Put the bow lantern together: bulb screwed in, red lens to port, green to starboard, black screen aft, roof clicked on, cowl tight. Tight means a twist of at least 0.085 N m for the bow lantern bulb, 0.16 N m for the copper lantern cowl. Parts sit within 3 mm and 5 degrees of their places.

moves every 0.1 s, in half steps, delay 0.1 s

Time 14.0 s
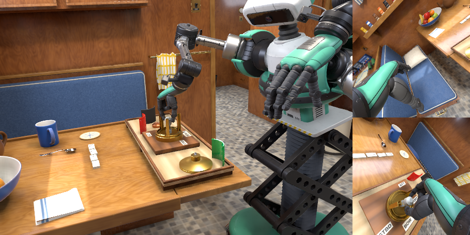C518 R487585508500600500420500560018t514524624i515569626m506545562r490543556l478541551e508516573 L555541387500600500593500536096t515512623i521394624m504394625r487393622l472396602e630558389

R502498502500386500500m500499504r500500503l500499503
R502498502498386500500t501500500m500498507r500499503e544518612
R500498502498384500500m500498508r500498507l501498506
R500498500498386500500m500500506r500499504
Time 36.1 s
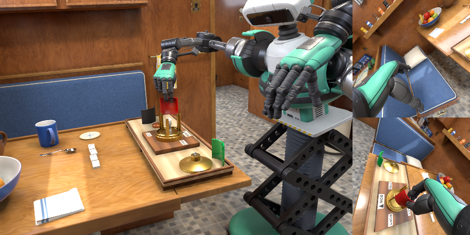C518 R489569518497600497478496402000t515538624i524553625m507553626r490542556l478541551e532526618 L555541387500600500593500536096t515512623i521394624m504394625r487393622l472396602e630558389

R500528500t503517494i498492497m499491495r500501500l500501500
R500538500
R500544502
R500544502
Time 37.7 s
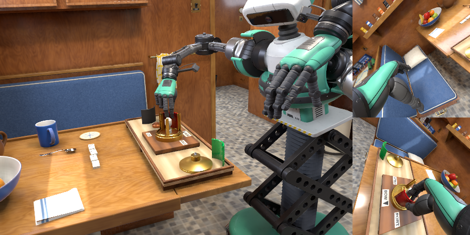C518 R489585518497600497478496402011t515533625i524559626m507559625r490542557l478541552e532528618 L555541387500600500593500536096t515512623i521394624m504394625r487393622l472396602e630558389

R500498500t500500499r500498507l501497504
R500494502t500502500l501498504
R500486502r500499504l500500503
R502474498r500500502l500501503
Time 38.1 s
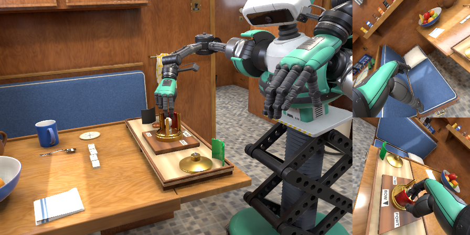C518 R489585518497600497478496402016t515531624i524562626m507562625r490540564l479539557e532528618 L555541387500600500593500536096t515512623i521394624m504394625r487393622l472396602e630558389

R505462493500494500500r500500502l500500502
R514454484500482500500
R521450472502468500500t500498500i499502500m500502500
R535458454502448500500t500494500i499506500m500506500
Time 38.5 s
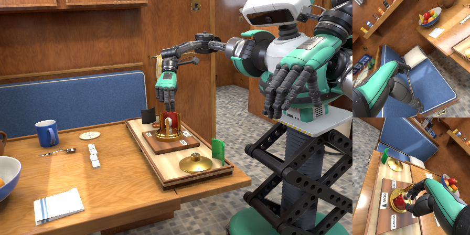C518 R491577516497600496486496401015t515532625i524562626m507562625r490540566l478539559e531527617 L555541387500600500593500536096t515512623i521394624m504394625r487393622l472396602e630558389

R546468439504432502500e449466441
R558484423504416502500i500504500e435468418
R565496413504404502500e428476395
R571508408502398500500e426492373
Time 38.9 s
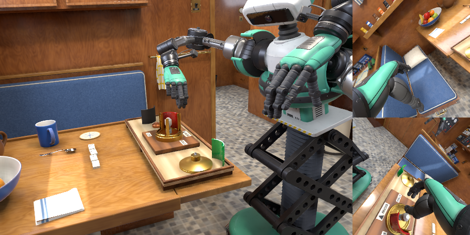C518 R500571503497600498537499407027t515526625i523567626m507568625r490540566l478539559e521521606 L555541387500600500593500536096t515512623i521394624m504394625r487393622l472396602e630558389

R571514408502396500500e435500360
R571522408502396500500e447508345
R571530408502398500500e462516333
R571538410502400500500e482522329
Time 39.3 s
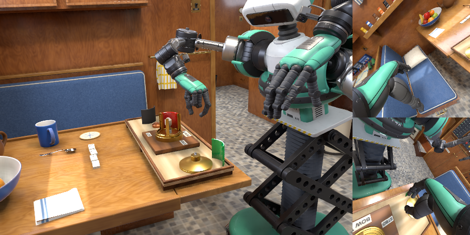C518 R516575482499600498593501464027t515526625i523568626m507568625r490540566l478539559e506521569 L555541387500600500593500536096t515512623i521394624m504394625r487393622l472396602e630558389

R567544414502404500500e502526333
R556536426500418500500e518520351
R548532441500434500500
R532522458500452500500
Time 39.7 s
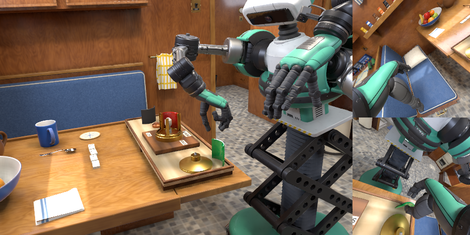C518 R528583466500600499597500522027t515526625i523568626m507568625r490540566l478539559e509526539 L555541387500600500593500536096t515512623i521394624m504394625r487393622l472396602e630558389

R519514472500468500500
R509506487500484502500
R504502496
hold
